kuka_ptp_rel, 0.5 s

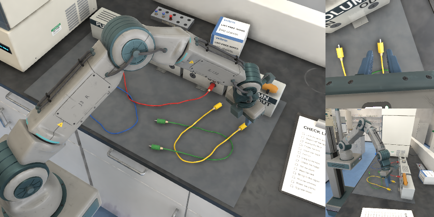R joints 20 49 -24 81 33 43 -37, 607 -360 884, 23 -8 -97, -33 -94 0, 28. Torso joints 505. Base. Camera -118 -475 1804, 53 30 -79, 52 -85 3

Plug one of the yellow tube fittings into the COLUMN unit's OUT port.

PTP_REL {A1 1.31, A2 3.10, A3 1.51, A4 -0.92, A5 0.93, A6 -2.36, A7 -1.01}
